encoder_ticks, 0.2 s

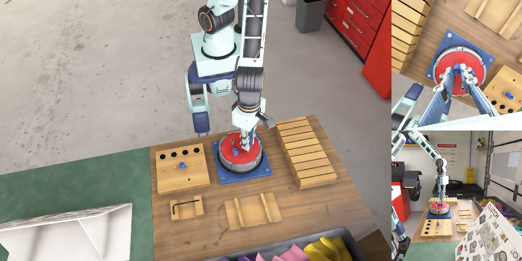R joints -30 32 -36 111 26 45 -65, 484 14 130, 0 0 -100, 71 -70 0, 18. Torso joints 430. Base. Camera 1024 -134 903, -63 -2 -77, 13 98 -13
1702,2412,1642,3312,2343,2559,1304,18,430,0,0,2048

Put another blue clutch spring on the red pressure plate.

1704,2414,1646,3316,2346,2552,1302,11,430,0,0,2048
